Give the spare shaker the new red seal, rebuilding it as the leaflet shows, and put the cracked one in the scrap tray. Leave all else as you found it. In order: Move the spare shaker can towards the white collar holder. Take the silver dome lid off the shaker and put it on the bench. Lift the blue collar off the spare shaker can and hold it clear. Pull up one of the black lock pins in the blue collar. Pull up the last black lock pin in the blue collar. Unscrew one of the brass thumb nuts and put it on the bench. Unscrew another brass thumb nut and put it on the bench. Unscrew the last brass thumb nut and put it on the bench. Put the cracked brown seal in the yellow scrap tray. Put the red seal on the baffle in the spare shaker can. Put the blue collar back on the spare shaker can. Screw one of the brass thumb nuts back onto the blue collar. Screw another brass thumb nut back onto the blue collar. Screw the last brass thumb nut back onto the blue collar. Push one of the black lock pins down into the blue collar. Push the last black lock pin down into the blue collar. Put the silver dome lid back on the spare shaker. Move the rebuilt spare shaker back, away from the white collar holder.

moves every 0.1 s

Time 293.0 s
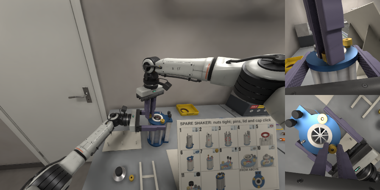C529 R515586351500600500412500453020e570516300 L533591351600500501501501400101e438590280

R499500501500555500500
R500500501501555500500e497491497
R500501501501554500500
R500501501500554500500
R500501501500554500500
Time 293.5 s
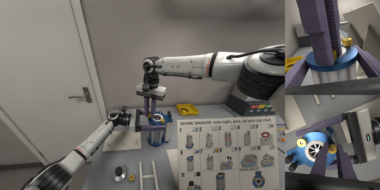C529 R514586351500600500415500553020e568512299 L533591351600500501501501400101e438590280

R500501501500554500500
R500501501500554500500
R500501501500554500500e493490496
R500501501500554500500
R501501501500554500500
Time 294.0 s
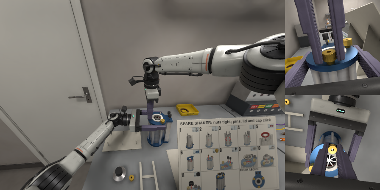C529 R514586351500600500503500600020e566507297 L533591351600500501501501400101e438590281

R501501501500552499500
R501501501500541499500
R500501500500528500500
R500501500500522500500e494494496
R500501499499521500500e481484490
